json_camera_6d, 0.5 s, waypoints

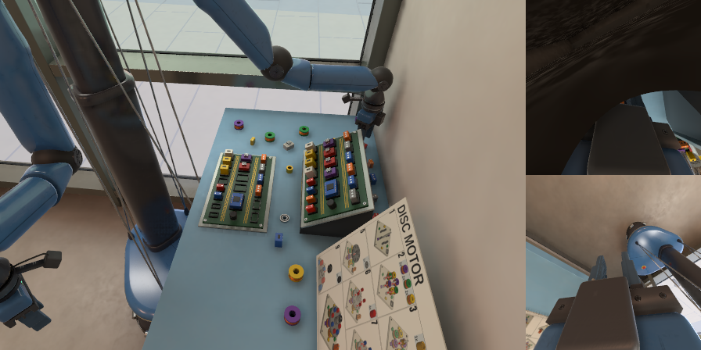R -450 280 633, 0 70 71, -71 -50 49, 30. L 353 -132 1119, 0 70 72, -65 55 -53, 46. Base. Camera 761, 0 -70 -72
{"right": {"position": [-0.450, 0.280, 0.633], "rotation": [-0.700, 0.512, -0.498, -0.714, -0.499, 0.491], "gripper": 0.030}, "left": {"position": [0.353, -0.132, 1.119], "rotation": [0.759, 0.466, -0.454, -0.651, 0.546, -0.527], "gripper": 0.046}, "base": [0.000, 0.000, 0.000]}

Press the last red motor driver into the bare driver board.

{"right": {"position": [-0.449, 0.280, 0.633], "rotation": [-0.694, 0.515, -0.502, -0.720, -0.496, 0.486], "gripper": 0.030}, "left": {"position": [0.354, -0.113, 1.139], "rotation": [0.758, 0.464, -0.457, -0.652, 0.548, -0.525], "gripper": 0.046}, "base": [0.000, 0.000, 0.000]}
